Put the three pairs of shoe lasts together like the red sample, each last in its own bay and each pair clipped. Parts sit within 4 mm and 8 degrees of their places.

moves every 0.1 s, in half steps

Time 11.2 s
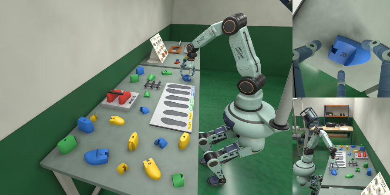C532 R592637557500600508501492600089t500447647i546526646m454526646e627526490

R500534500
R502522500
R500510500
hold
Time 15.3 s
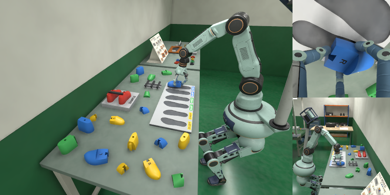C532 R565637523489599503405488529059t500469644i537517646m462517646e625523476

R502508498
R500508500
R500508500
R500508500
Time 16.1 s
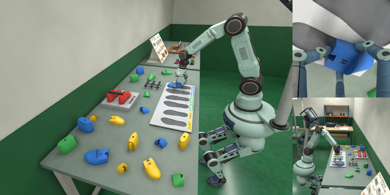C532 R565640523489599503405488529059t500469644i537517646m462517646e624524477

Ri481497496
Rm519497496
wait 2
R500502500500500498500t500501500i491498499m510498499
Rt500499500i499500500m500499500
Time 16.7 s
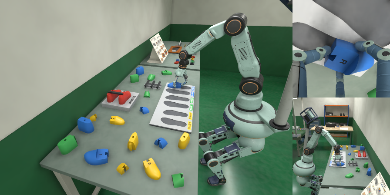C532 R565640522489599503405489529060t500469644i537517646m462518646e623524478

R500502500500500500500t500498500i502501500m498501500
Rt500496500i503502500m497502500
Rt500486501i508506500m492506500
R500500500t500485502i508509500m493508500
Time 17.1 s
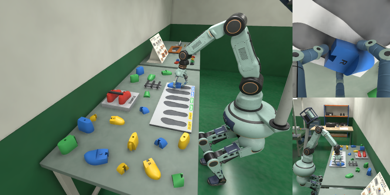C532 R565641523489599503405489529074t500460645i543520646m456521646e623524478

Ri504506500m497505500
Rt500494501i499502500m502502500
hold
hold
R500494500
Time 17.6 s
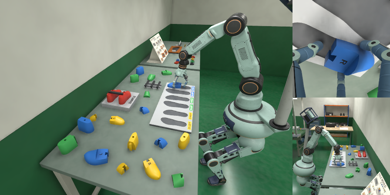C532 R565640522489599503405489529083t500451646i544524646m456525646e623524478

R500482500t500499500i499500500
R500462502
R500442504500498500500
R503440512500490500500
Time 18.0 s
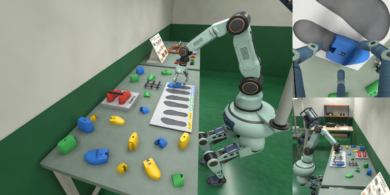C532 R565632523489599503405489528083t500451646i543524646m457525646e627522475

R506454524500480498500
R510472547500464496500t500501500i499500500m501500500
R518488573502446496500
R524496592502432498500t500503500i496498500m504498500
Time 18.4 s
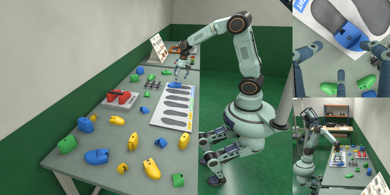C532 R568625533490600500400490502082t500451646i543525646m457525646e627522478

R527498602502422498500t500506500i492495500m508495500
R527502600500422498500t500501500i499500500m501500500
R524506592500428498500t500498500i502501500m498501500
R520508572502444500500t500497500
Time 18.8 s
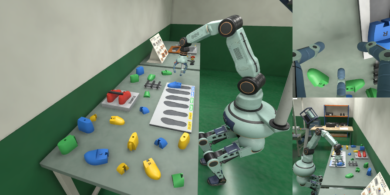C532 R574626554493600495415491448076t500453646i540523646m460523646e623529493

R514506547502462500500
R508502525502478500500
R503502510
R500500502
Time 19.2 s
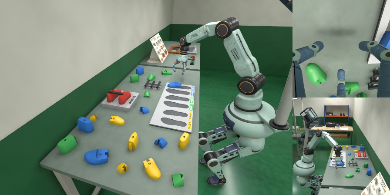C532 R576626561494600494427491432079t500452646i541524646m458524646e623531497

hold
hold
B501499501
B504495505
B508489510
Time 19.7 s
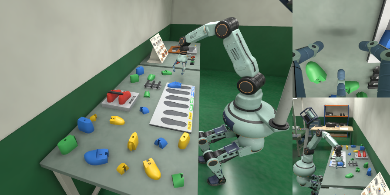C532 R574626562494600495427492432080t500452646i541524646m458524646e622531498

B512482515
B516477520
B519474524
B521471527
